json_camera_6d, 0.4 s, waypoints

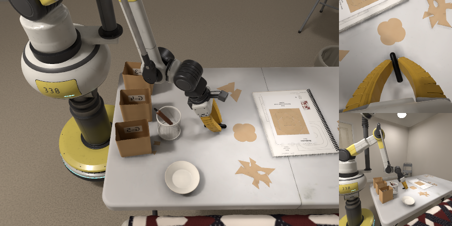R 174 47 955, 46 60 66, -20 79 -59, 14. Camera 806, -1 -59 -80
{"arm": {"position": [0.174, 0.047, 0.955], "rotation": [0.868, -0.137, -0.477, -0.198, 0.786, -0.586], "gripper": 0.014}}

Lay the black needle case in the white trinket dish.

{"arm": {"position": [0.148, 0.054, 0.896], "rotation": [0.869, -0.137, -0.476, -0.198, 0.786, -0.586], "gripper": 0.010}}
